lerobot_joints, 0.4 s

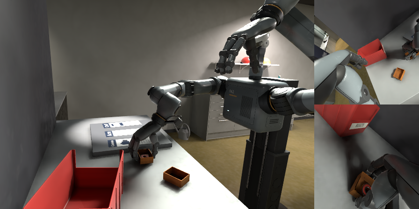R joints 91 9 -68 41 -124 69 -125, 685 140 1076, -1 1 -100, 100 -2 -1, 46, tips 17 13 124, 26 75 125, 6 76 124, -15 75 121. L joints 62 94 -10 107 95 -102 34, 487 362 1421, 0 0 -100, -100 0 0, 96, tips 17 13 122, 29 -106 123, 6 -107 125, -18 -107 121. Torso joints 731. Camera 887 806 1439, -34 -91 -22, -94 34 3
{"right_j1.pos": 90.9, "right_j2.pos": 9.4, "right_j3.pos": -67.6, "right_j4.pos": 41.1, "right_j5.pos": -123.9, "right_j6.pos": 69.2, "right_j7.pos": -125.2, "right_grip.pos": 48, "right_thumb_x.pos": 16.8, "right_thumb_y.pos": 12.8, "right_thumb_z.pos": 123.7, "right_index_x.pos": 26.1, "right_index_y.pos": 75.3, "right_index_z.pos": 124.9, "right_middle_x.pos": 5.6, "right_middle_y.pos": 75.8, "right_middle_z.pos": 124.3, "right_ring_x.pos": -15.1, "right_ring_y.pos": 74.7, "right_ring_z.pos": 121.1, "left_j1.pos": 62.3, "left_j2.pos": 93.9, "left_j3.pos": -10.3, "left_j4.pos": 107.5, "left_j5.pos": 95.4, "left_j6.pos": -101.9, "left_j7.pos": 34.1, "left_grip.pos": 100, "left_thumb_x.pos": 16.9, "left_thumb_y.pos": 12.6, "left_thumb_z.pos": 122.0, "left_index_x.pos": 29.1, "left_index_y.pos": -106.0, "left_index_z.pos": 123.5, "left_middle_x.pos": 5.6, "left_middle_y.pos": -106.9, "left_middle_z.pos": 124.6, "left_ring_x.pos": -18.0, "left_ring_y.pos": -107.0, "left_ring_z.pos": 121.0, "t1.pos": 730.7}

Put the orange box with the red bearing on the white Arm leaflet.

{"right_j1.pos": 96.2, "right_j2.pos": 7.5, "right_j3.pos": -67.5, "right_j4.pos": 36.7, "right_j5.pos": -124.3, "right_j6.pos": 78.0, "right_j7.pos": -115.3, "right_grip.pos": 30, "right_thumb_x.pos": 17.9, "right_thumb_y.pos": 32.4, "right_thumb_z.pos": 120.7, "right_index_x.pos": 25.1, "right_index_y.pos": 63.8, "right_index_z.pos": 122.9, "right_middle_x.pos": 5.6, "right_middle_y.pos": 69.2, "right_middle_z.pos": 123.3, "right_ring_x.pos": -15.0, "right_ring_y.pos": 72.7, "right_ring_z.pos": 120.5, "left_j1.pos": 62.4, "left_j2.pos": 93.8, "left_j3.pos": -10.3, "left_j4.pos": 107.5, "left_j5.pos": 95.4, "left_j6.pos": -102.0, "left_j7.pos": 34.2, "left_grip.pos": 100, "left_thumb_x.pos": 16.9, "left_thumb_y.pos": 12.6, "left_thumb_z.pos": 122.0, "left_index_x.pos": 29.1, "left_index_y.pos": -106.0, "left_index_z.pos": 123.5, "left_middle_x.pos": 5.6, "left_middle_y.pos": -106.9, "left_middle_z.pos": 124.6, "left_ring_x.pos": -18.0, "left_ring_y.pos": -107.0, "left_ring_z.pos": 121.0, "t1.pos": 730.7}
